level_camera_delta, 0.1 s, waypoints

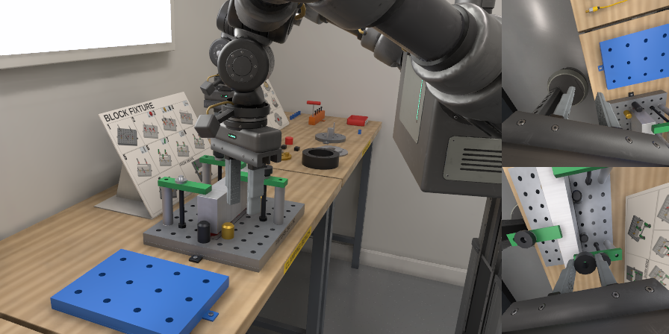R -52 295 1131, 0 100 0, -95 0 32, 36. L -5 273 652, 0 100 -1, -64 0 76, 39. Base. Camera 514, 1 32 95, 100 -3 0

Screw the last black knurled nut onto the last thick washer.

R449499427500459500489 L500500500500500500501 B500500500
